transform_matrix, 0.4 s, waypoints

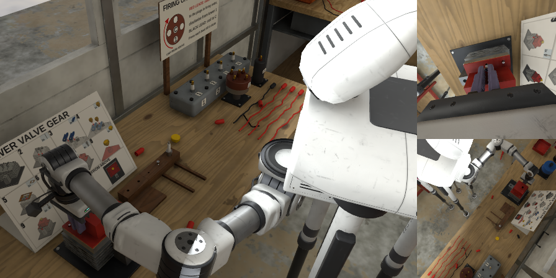R 709 186 148, 0 0 -100, 96 -28 0, 9. Base. Camera 256 667 957, 20 -74 -64, -95 -30 5
matrix: 0.277 0.961 -0.004 0.709 0.961 -0.277 0.000 0.186 -0.001 -0.003 -1.000 0.148; gripper: 0.009
base: 0.000 0.000 0.000

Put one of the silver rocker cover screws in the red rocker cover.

matrix: 0.278 0.961 -0.003 0.709 0.961 -0.278 0.000 0.186 -0.001 -0.003 -1.000 0.141; gripper: 0.000
